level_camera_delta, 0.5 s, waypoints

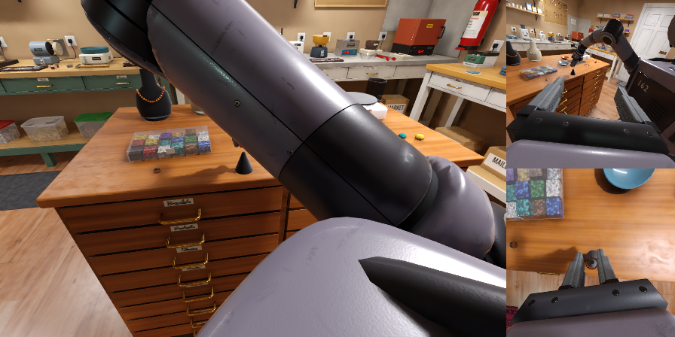R -28 279 563, -16 91 39, 93 1 37, 26. L -364 97 29, 70 7 71, 71 2 -71, 94. Camera 369, 0 55 84, 100 0 0

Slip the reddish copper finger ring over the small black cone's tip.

R500529498500500500474 L500500500
